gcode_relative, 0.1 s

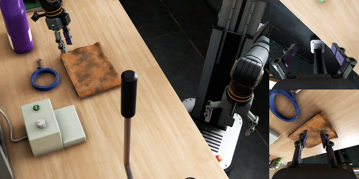R 397 -586 103, 1 22 -98, -99 -13 -4, 43. L 599 83 204, 0 0 -100, 0 -100 0, 106. Camera 1313 58 1103, -61 -23 -75, -39 92 3

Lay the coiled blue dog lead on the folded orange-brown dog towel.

T1 G91 G1 X7.0 Y-0.2 Z-0.2 A-1.0 B0.4 C-3.4 S44.1
